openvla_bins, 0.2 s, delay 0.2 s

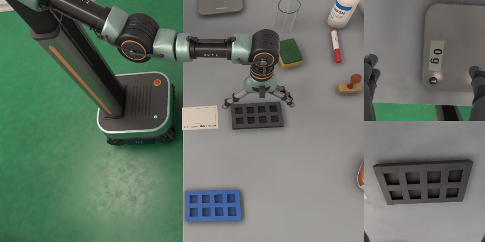R 234 -47 851, 16 53 83, 99 -7 -14, 126, tips 0 -98 130, 12 97 132, -12 98 132. L 140 -641 1110, 15 40 90, 0 91 -41, 126, tips 0 75 145, 12 -74 147, -12 -74 147. Camera 1682, -15 -40 -90

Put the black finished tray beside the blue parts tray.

130 132 139 128 128 128 255 128 128 128 128 128 128 128 128 128 128 128 128 128 128 128 255 128 128 128 128 128 128 128 128 128
